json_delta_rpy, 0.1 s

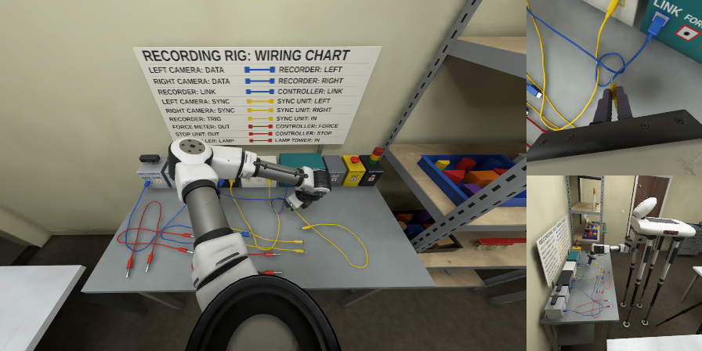R 673 -108 67, 31 27 -91, 68 -73 1, 10. Base. Head 0 46. Camera 251 0 665, 70 0 -72, 0 -100 0

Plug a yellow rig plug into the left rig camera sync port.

{"arm": {"position": {"x": 3.1, "y": 26.2, "z": 5.8}, "rotation": {"roll": 0.2, "pitch": 0.0, "yaw": -2.1}, "grip": 0.00}}
